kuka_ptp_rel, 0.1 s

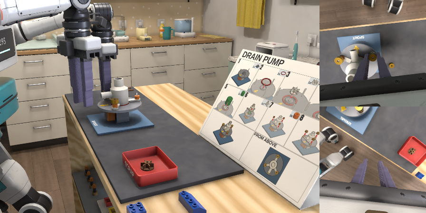R joints 122 50 -105 100 -68 97 3, 445 -260 163, 0 0 -100, 71 -71 0, 34. L joints 106 9 -94 78 -74 92 -88, 474 -1 114, 0 0 -100, -39 92 0, 24. Torso joints 305. Camera 613 -1081 416, 4 95 -32, 100 -4 0

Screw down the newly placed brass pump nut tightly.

R: PTP_REL {A1 0.00, A2 0.05, A3 0.00, A4 0.01, A5 -0.01, A6 0.00, A7 -0.03}
L: PTP_REL {A1 0.01, A2 -0.05, A3 -0.01, A4 -0.04, A5 0.01, A6 0.01, A7 -0.02}
L: GRIP(38.5)
